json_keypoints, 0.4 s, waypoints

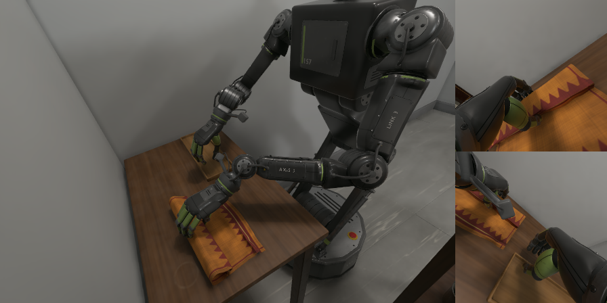R 501 -81 86, 14 1 -99, 99 10 14, 28, tips 15 25 124, 21 68 125, 4 68 125, -13 69 121, -27 71 109. L 640 110 38, 42 2 -91, -91 -3 -42, 44, tips 16 -17 124, 21 -77 125, 4 -76 125, -13 -75 122, -27 -73 109. Base. Camera 652 504 549, -29 -75 -60, -88 45 -14
{"right": {"points": [484.7, -82.7, 204.9, 477.8, -83.3, 82.8, 525.0, -78.7, 89.4], "thumb": [15.1, 25.1, 123.9], "index": [21.1, 67.9, 125.0], "middle": [3.7, 67.9, 124.6], "ring": [-12.6, 69.2, 121.2], "little": [-27.2, 71.2, 109.3]}, "left": {"points": [589.2, 107.5, 146.5, 610.9, 108.9, 24.1, 669.2, 111.0, 51.5], "thumb": [16.3, -17.3, 124.4], "index": [21.4, -77.1, 125.1], "middle": [3.6, -76.3, 125.1], "ring": [-12.9, -74.6, 121.9], "little": [-27.3, -73.3, 109.4]}, "base": [0.0, 0.0, 0.000]}

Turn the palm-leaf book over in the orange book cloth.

{"right": {"points": [484.8, -82.7, 204.9, 477.9, -83.4, 82.7, 525.0, -78.8, 89.4], "thumb": [15.3, 25.0, 124.0], "middle": [3.8, 68.0, 124.6], "ring": [-12.6, 69.3, 121.1], "little": [-27.1, 71.4, 109.3]}, "left": {"points": [577.3, 106.9, 142.8, 615.5, 109.0, 26.3, 658.6, 110.5, 51.1], "thumb": [16.2, -32.0, 121.6], "index": [21.3, -71.0, 124.6], "middle": [3.8, -72.2, 124.6], "ring": [-12.8, -72.0, 121.0], "little": [-27.3, -73.2, 109.4]}}
